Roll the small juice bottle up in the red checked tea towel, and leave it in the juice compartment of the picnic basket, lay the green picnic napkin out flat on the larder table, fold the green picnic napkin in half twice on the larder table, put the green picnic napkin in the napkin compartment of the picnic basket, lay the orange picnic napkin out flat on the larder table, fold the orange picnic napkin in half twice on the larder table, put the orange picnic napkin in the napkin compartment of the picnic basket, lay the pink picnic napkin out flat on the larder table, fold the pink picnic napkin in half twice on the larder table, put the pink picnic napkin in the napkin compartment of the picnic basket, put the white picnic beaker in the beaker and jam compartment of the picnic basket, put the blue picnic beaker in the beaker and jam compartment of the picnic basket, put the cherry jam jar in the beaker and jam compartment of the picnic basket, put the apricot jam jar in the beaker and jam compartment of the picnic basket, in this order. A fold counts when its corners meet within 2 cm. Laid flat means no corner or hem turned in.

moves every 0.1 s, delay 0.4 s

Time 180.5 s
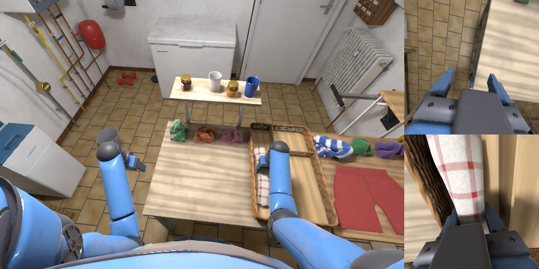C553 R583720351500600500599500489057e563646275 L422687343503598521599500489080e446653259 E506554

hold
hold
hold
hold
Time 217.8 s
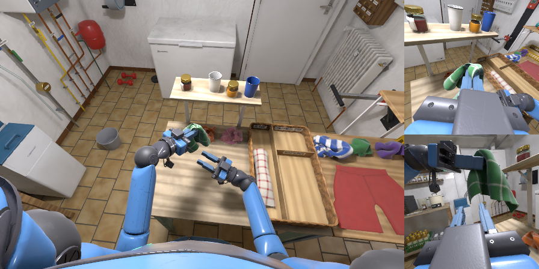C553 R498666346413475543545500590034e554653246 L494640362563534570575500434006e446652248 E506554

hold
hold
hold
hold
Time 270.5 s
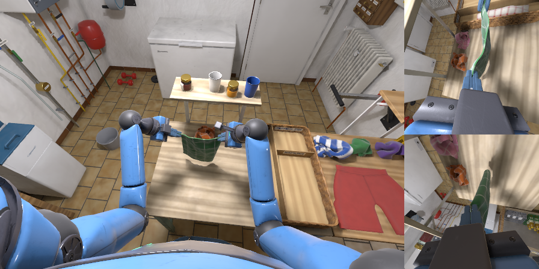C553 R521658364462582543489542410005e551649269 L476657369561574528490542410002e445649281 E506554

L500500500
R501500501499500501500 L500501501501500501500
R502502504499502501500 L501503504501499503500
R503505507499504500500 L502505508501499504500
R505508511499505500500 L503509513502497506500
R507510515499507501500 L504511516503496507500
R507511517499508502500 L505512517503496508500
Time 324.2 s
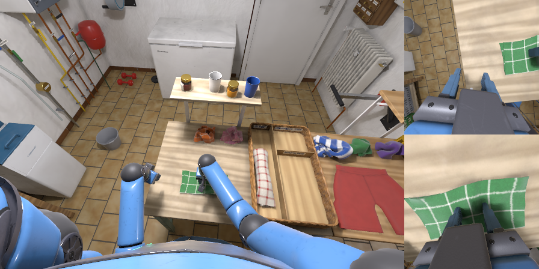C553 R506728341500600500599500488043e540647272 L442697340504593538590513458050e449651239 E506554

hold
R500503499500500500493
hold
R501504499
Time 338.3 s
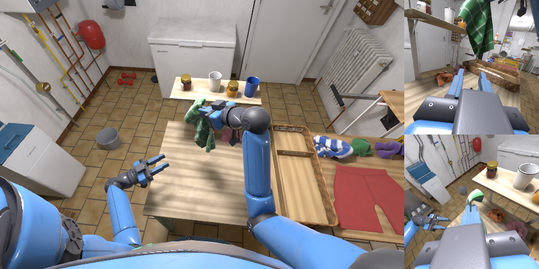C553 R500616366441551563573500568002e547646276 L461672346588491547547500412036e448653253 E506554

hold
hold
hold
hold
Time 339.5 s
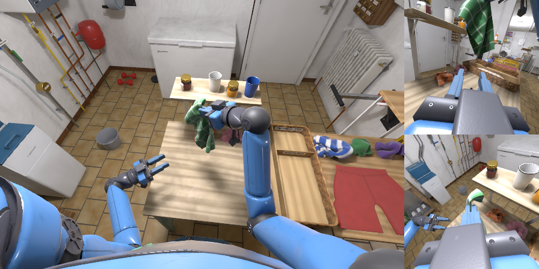C553 R500616366441551563573500568002e547646276 L461672346588491547547500412036e448653253 E506554

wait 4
L502500501
L507500502501499498500
L512501503502499496500
L516501505503499495500
L521501507504499495500
L525501509504499494500
L527502509504499492500
L527502508504499492500
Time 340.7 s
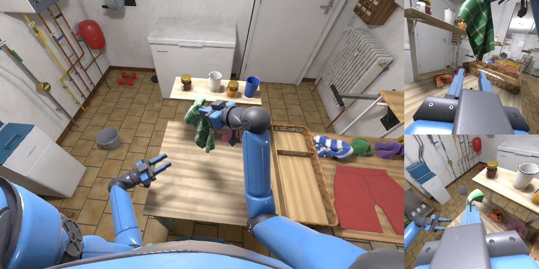C553 R500616366441551563573500568002e547646276 L464672347587488548548499412036e449653252 E506554

L526501508504499493500
L526501509504499493500
L527501509504499493500
L525501509504499494500
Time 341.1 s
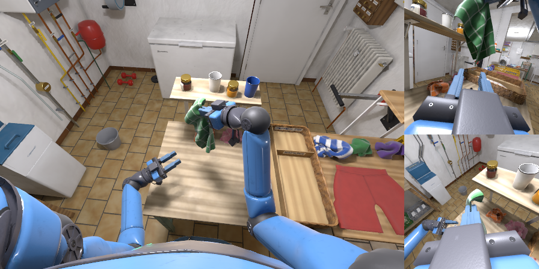C553 R500616366441551563573500568002e547646276 L475673351584476548549500413036e448653254 E506554

R500500500500499500500 L521500508503500495500
L517497508502500497500
L515495507501500499500
L513494506
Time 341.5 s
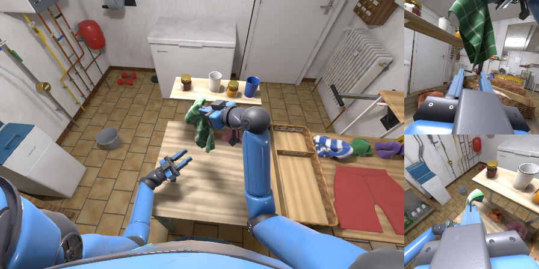C553 R500616366441551563573500568002e547646276 L488674355580462547551500414036e447652261 E506554

L512493506
L511493507500500500500
L511493508
L511494508
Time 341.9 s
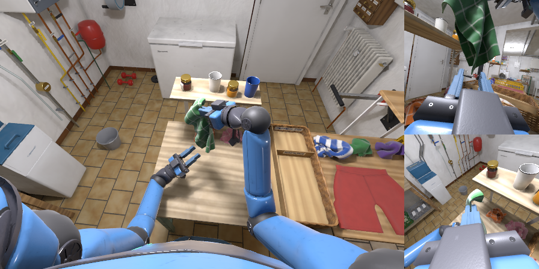C553 R500616366441551563573500569002e547646276 L496672358578458546551500414036e448652265 E506554

L510495506
L508496504
L505497502
L503498501
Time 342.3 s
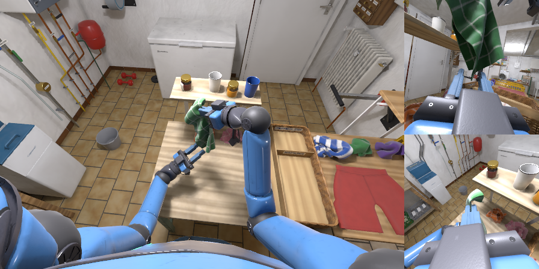C553 R500616366441551563573500569002e547646277 L501669362578457546551500414036e449652268 E506554

hold
hold
hold
hold
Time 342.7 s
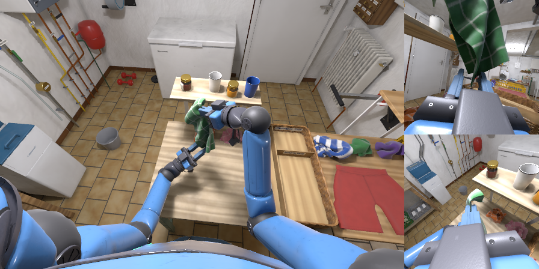C553 R500616366441551563573500569002e547646277 L504668363578458546551500414036e449652268 E506554

hold
hold
L500500500500500500464
hold
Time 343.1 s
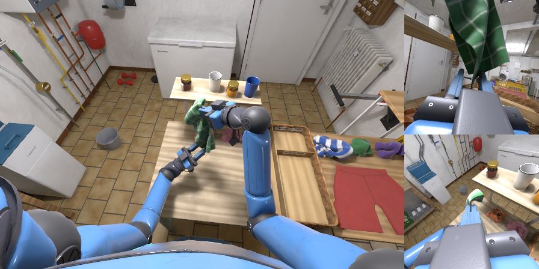C553 R500616366441551563573500569002e547646277 L504668364578458546551500414036e449652268 E506554

L500499500
hold
hold
hold
hold
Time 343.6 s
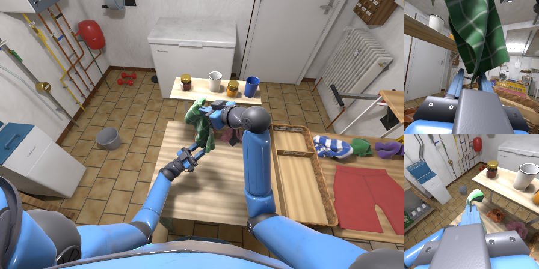C553 R500616366441551563573500569002e547646277 L504668364578458546551500414036e449652269 E506554

hold
hold
hold
hold
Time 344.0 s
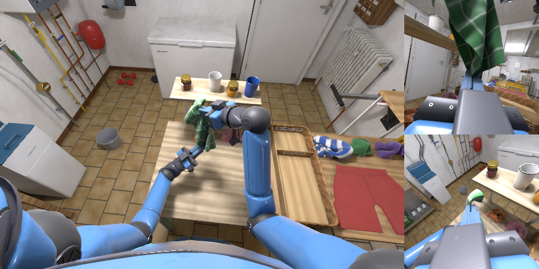C553 R500616366441551563573500569002e547646277 L504668364578458546551500414006e449652268 E506554

hold
hold
hold
hold
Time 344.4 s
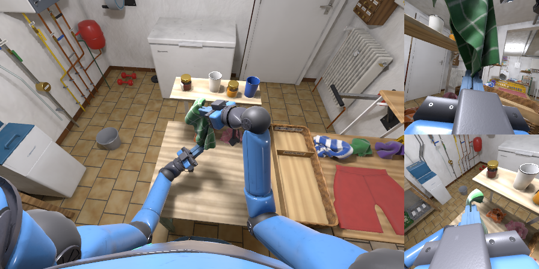C553 R500616366441551563573500569002e547646277 L504668364578458546551500414006e449652268 E506554

hold
hold
hold
hold
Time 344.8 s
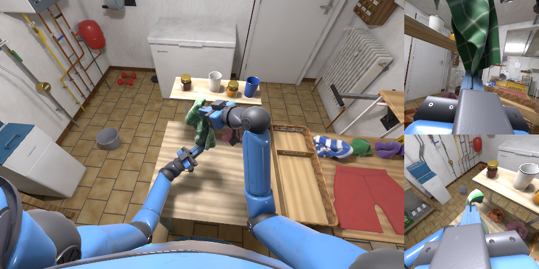C553 R500616366441551563573500569002e547646277 L504668364578458546551500414006e449652268 E506554

hold
hold
hold
hold
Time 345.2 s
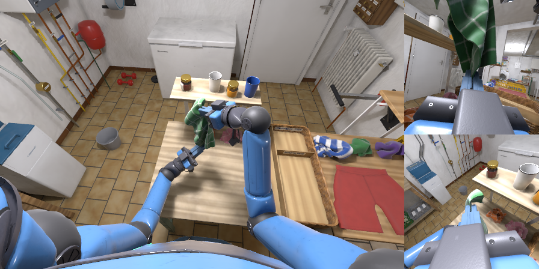C553 R500616366441551563573500569002e547646277 L504668364578458546551500414006e449652268 E506554

hold
hold
hold
hold
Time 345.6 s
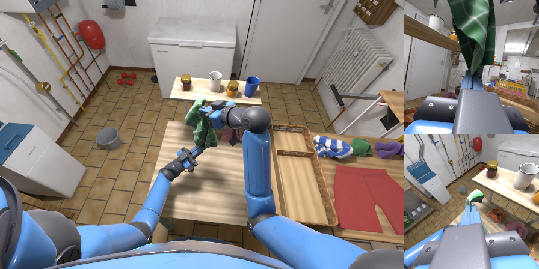C553 R500616366441551563573500569002e547646277 L504668364578458546551500414006e449652268 E506554

hold
hold
hold
hold
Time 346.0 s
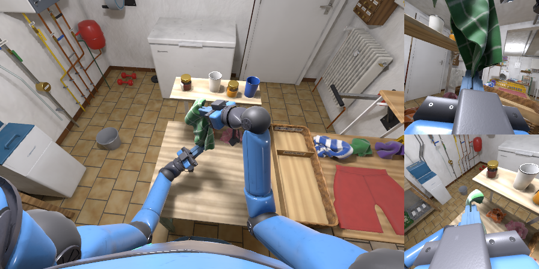C553 R500616366441551563573500569002e547646277 L504668364578458546551500414006e449652268 E506554

hold
hold
hold
hold
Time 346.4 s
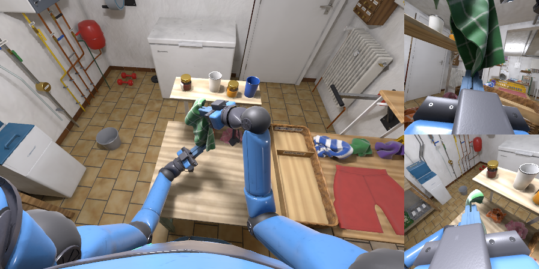C553 R500616366441551563573500569002e547646277 L504668364578458546551500414006e449652268 E506554

hold
hold
hold
hold
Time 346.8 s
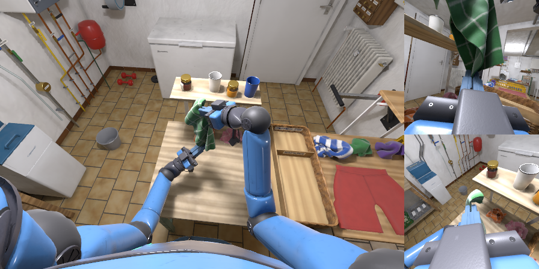C553 R500616366441551563573500569002e547646277 L504668364578458546551500414006e449652269 E506554

hold
hold
hold
hold
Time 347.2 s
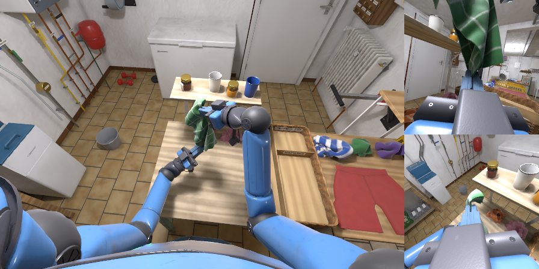C553 R500616366441551563573500569002e547646277 L504668364578458546551500414006e449651269 E506554

hold
hold
hold
hold
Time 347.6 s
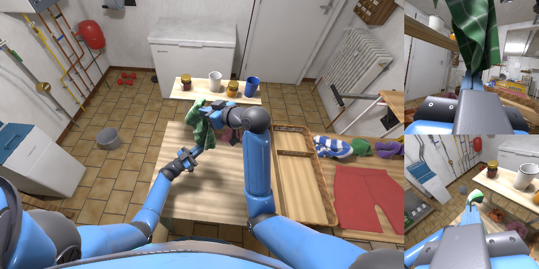C553 R500616366441551563573500569002e547646277 L504668364578458546551500414006e449652268 E506554

hold
hold
hold
hold
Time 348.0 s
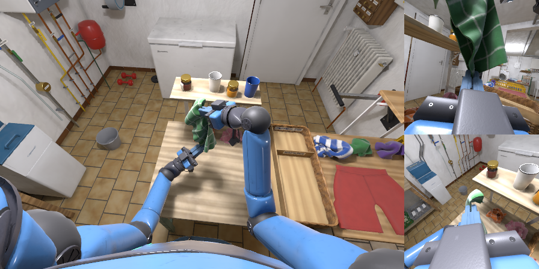C553 R500616366441551563573500569002e547646277 L504668364578458546551500414006e449652269 E506554

hold
hold
hold
hold
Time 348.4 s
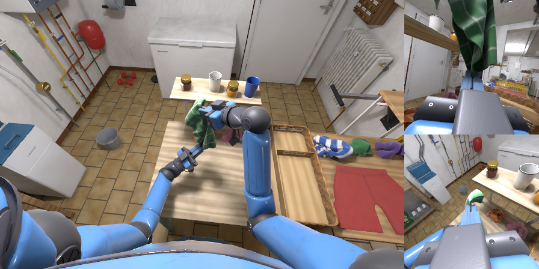C553 R500616366441551563573500569002e547646277 L504668364578458546551500414006e449652268 E506554

hold
hold
hold
hold
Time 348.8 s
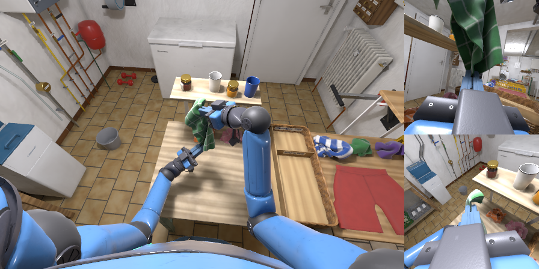C553 R500616366441551563573500569002e547646277 L504668364578458546551500414006e449652268 E506554

hold
hold
hold
hold
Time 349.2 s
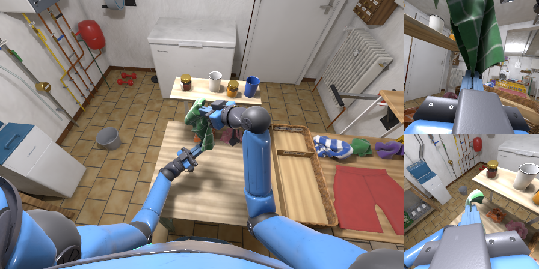C553 R500616366441551563573500569002e547646277 L504668364578458546551500414006e449652269 E506554

hold
hold
hold
hold
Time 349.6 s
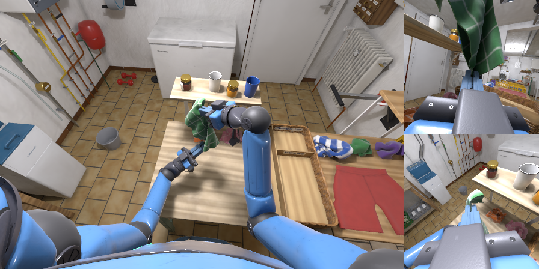C553 R500616366441551563573500569002e547646277 L504668364578458546551500414002e449652268 E506554

hold
hold
hold
hold
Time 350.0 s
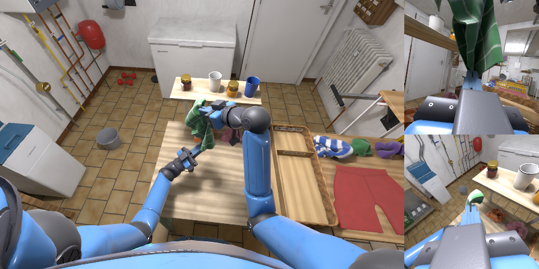C553 R500616366441551563573500569002e547646277 L504668364578458546551500414002e449652268 E506554

hold
hold
hold
hold
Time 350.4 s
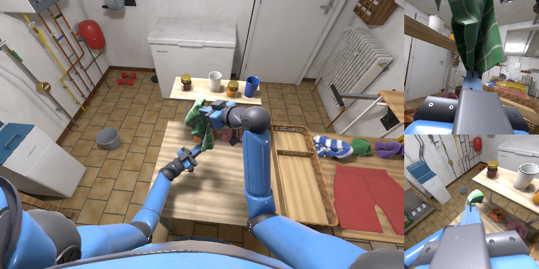C553 R500616366441551563573500569002e547646277 L504668364578458546551500414002e449652268 E506554

hold
hold
hold
hold
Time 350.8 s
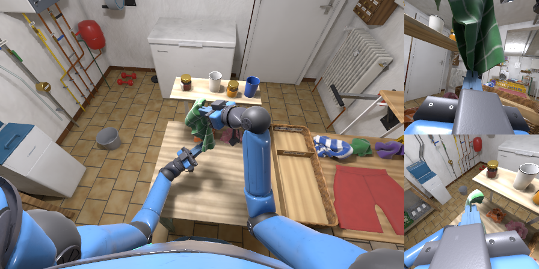C553 R500616366441551563573500569002e547646277 L504668364578458546551500414002e449652268 E506554

hold
hold
hold
R501500500 L500499500
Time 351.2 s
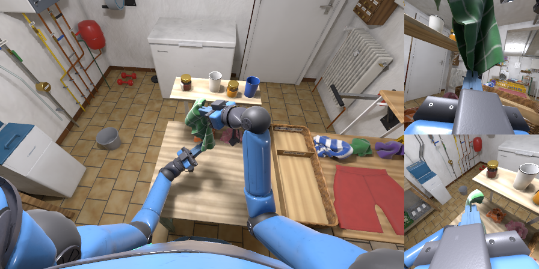C553 R500616366441551563573500569002e547646277 L504668364578458546551500414002e449652268 E506554

R503502500 L498497500499501503500
R506504499501499501500 L495493500497502506500
R510507498501498501500 L492488501495503509500
R514510497501497501500 L489484501494503511500
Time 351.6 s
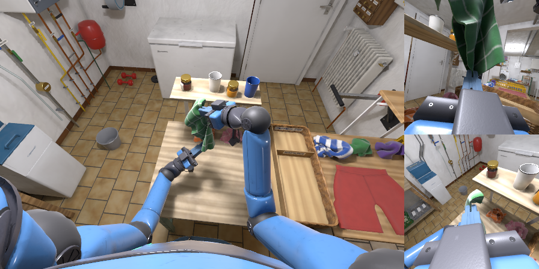C553 R500616366441551563573500569002e547646277 L504668364578458546551500414002e449652268 E506554

R515511497501497501500 L487482501494503513500
R515512498501497501500 L486483501493504513500
R515512498501497500500 L487484501493504513500
R515513498500497500500 L488484501493504513500
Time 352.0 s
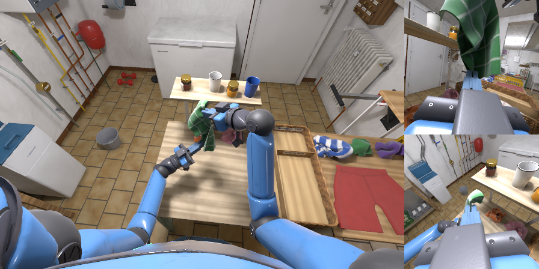C553 R504619366439549562571500570002e549647274 L502664364584469545548500412002e448652264 E506554

R514514498500497501500 L489483502493504513500
R514515498501497502500 L490482503494505514500
R513516498502498502500 L492481502495505514500
R511518497502498501500 L493481502495505514500
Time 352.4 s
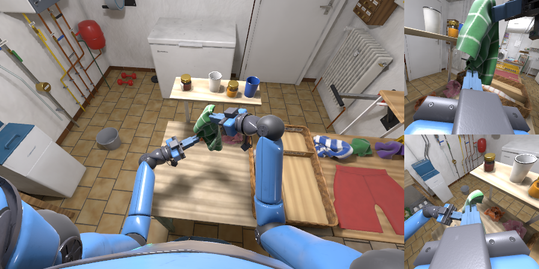C553 R511624364436548560568500574002e552649270 L496656365590492542543501410002e447652260 E506554

R511519497501497501500 L494481502494504514500
R511520498501497502500 L494481503494504514500
R510520498501497502500 L494482503495505514500
R510518497501497502500 L494483503495505513500
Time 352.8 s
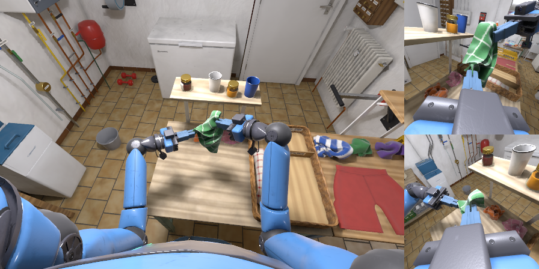C553 R516631363432545558565500576002e555650264 L492648366592515536536501407002e446652265 E506554

R508514498501498501500 L496486502496504510500
R505510499501499500500 L497490501498503507500
R503506499 L498494500499501504500
R501502500500499500500
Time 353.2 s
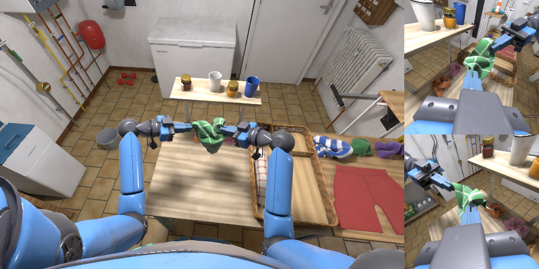C553 R522641362428542555561500579002e556651258 L488639367588540527530500404002e445649279 E506554

R500500500 L500499499500501500500
hold
hold
hold
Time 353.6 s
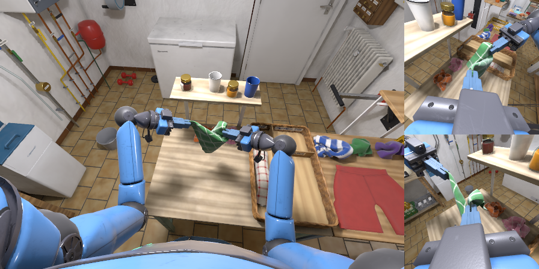C553 R523644362427541555560500580002e556651257 L488637367585546524528500404002e444648283 E506554

hold
L500500500
hold
hold
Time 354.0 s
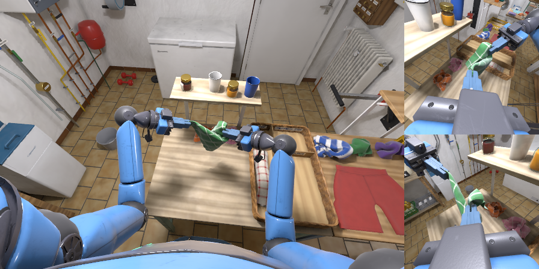C553 R523644362427541554559500580002e556651257 L488636367585546524527500404002e444648283 E506554

hold
hold
hold
R500499500500500501534
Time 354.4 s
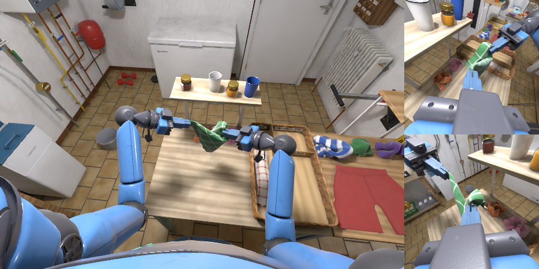C553 R523644362427541554559500580002e556651257 L488637368585546524527500404002e444648284 E506554

hold
hold
hold
hold
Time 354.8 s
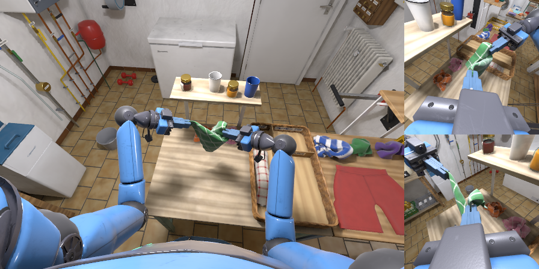C553 R523644362427541554559500580002e556651257 L488637368585546524527500404002e444648284 E506554

hold
R500500499
hold
hold
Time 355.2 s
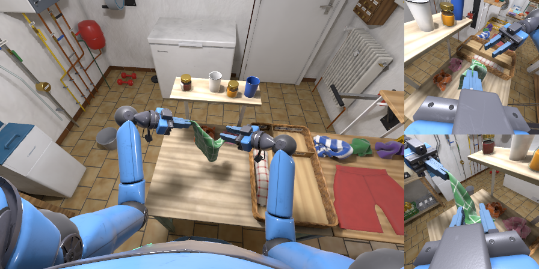C553 R523644362426541554559500580036e556651257 L488637368585546524527500404002e444648284 E506554

R501500500
R502500499 L501499500
R505501496501500500500 L501497500499500501500
R509501493501500501500 L501496500499501502500
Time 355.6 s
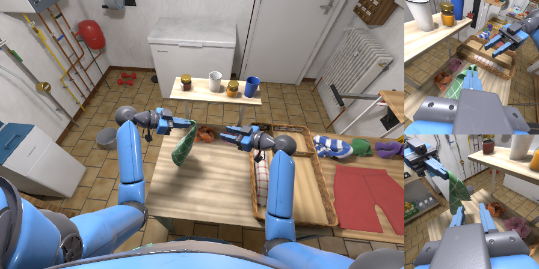C553 R523644362426541554559500580036e556651257 L488637368585546524527500404002e444648284 E506554

R514502489501500502500 L501494500500502503500
R518503486502500503500 L502492500499501504500
R519505485503500503500 L502492499499501504500
R517507485503500504500 L502492499499502504500
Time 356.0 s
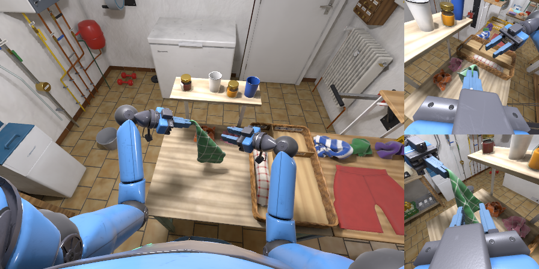C553 R525644361426540554559500580036e557652256 L488636368585547523527499404002e445648284 E506554

R511512488503500505500 L503492499499502504500
R504519491503499505500 L503493500499502504500
R498524494504499505500 L503494500499501504500
R495527495504499506500 L504495499499501503500
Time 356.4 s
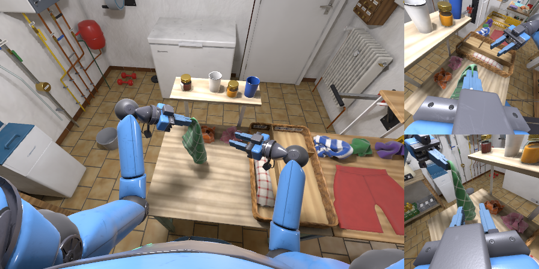C553 R533647354424534556560500580036e556652248 L489632368582553520524500403002e445646289 E506554

R495528496504499506500 L504495499499501503500
R495528495504499506500 L504494500499501504500
R495526495504499506500 L504494500499501503500
R495524495504500505500 L503496499500501503500
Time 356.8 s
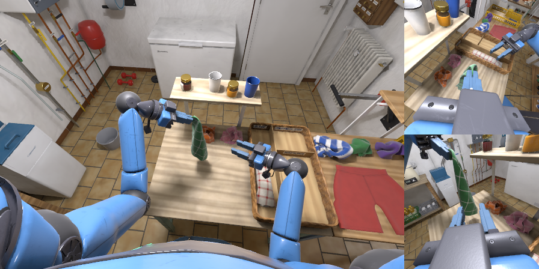C553 R534655351422526557559500581036e555653243 L490630367580558518523500403002e446644292 E506554

R495520496503500504500 L502497500500501503500
R496516498502499503500 L502497500
R498510499502499502500 L501498499499501501500
R499505500501500501500
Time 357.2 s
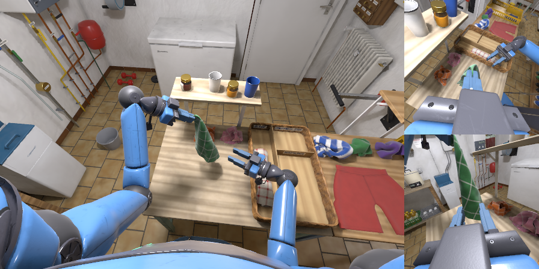C553 R531669349419513557557500582036e553653240 L492628367576562517521500402002e447643296 E506554

hold
hold
hold
hold
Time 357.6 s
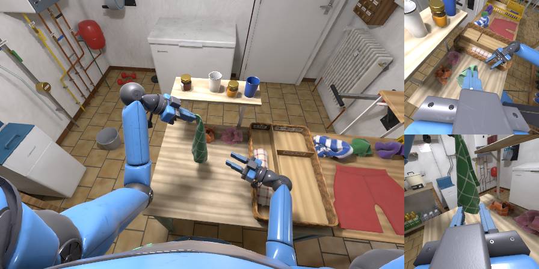C553 R530673348418509556557500582036e554653240 L492627367575564515520500402002e448642297 E506554

hold
hold
hold
hold
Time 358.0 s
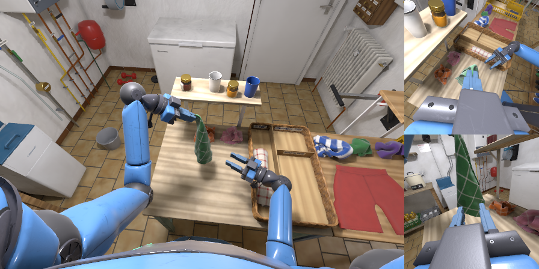C553 R530674348418509557557500582036e554653241 L492627367575564515520500402002e448642298 E506554

hold
hold
hold
hold
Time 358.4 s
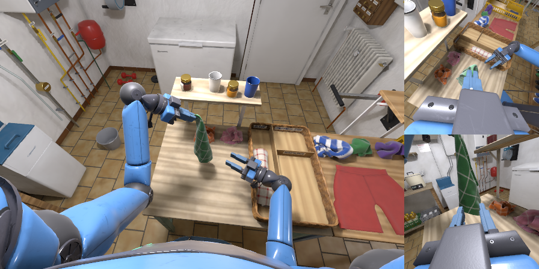C553 R530674348418509557557500582036e554653240 L492627367575564515520500402002e448642298 E506554

hold
hold
hold
hold
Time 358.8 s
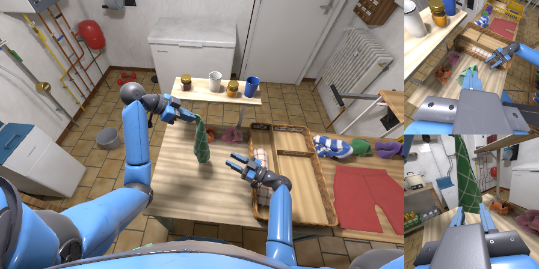C553 R530674348418509557557500582036e554653240 L492627367575564515520500402002e448642298 E506554

hold
hold
hold
hold
